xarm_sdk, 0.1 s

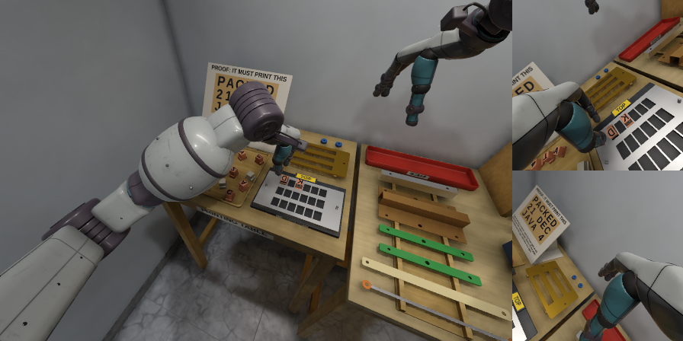R 684 -369 257, 0 0 -100, 100 0 0, 119, tips 21 -14 152, 30 130 154, 6 130 155. L 659 -103 80, 0 1 -100, -82 57 0, 11, tips 22 -36 153, 24 -80 155, 9 -55 84. Base. Head -3 46. Camera 243 -4 491, 70 -3 -72, -5 -100 0
right.set_servo_cartesian([684.5, -368.9, 257.4, 179.9, 0.0, 90.0])
right.set_gripper_position(850)
right.move_thumb(21.3, -13.5, 151.9)
right.move_index(30.0, 129.6, 153.6)
right.move_middle(5.7, 130.2, 154.5)
left.set_servo_cartesian([659.4, -102.7, 80.2, 179.9, 0.5, -124.9])
left.set_gripper_position(81)
left.move_thumb(21.9, -35.7, 153.1)
left.move_index(23.6, -80.2, 154.5)
left.move_middle(9.1, -54.7, 84.5)
base.move(0.0, 0.0, 0.0)
head.move(-2.8, 45.8)

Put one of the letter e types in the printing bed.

right.set_servo_cartesian([684.6, -368.9, 257.3, 180.0, 0.0, 90.0])
right.move_thumb(21.3, -13.4, 152.0)
left.set_servo_cartesian([668.6, -97.2, 80.5, 179.9, -0.3, -134.4])
left.set_gripper_position(88)
left.move_thumb(22.0, -35.1, 153.1)
left.move_index(23.1, -80.9, 154.5)
left.move_middle(8.6, -55.1, 88.9)
base.move(0.3, 0.0, 0.0)
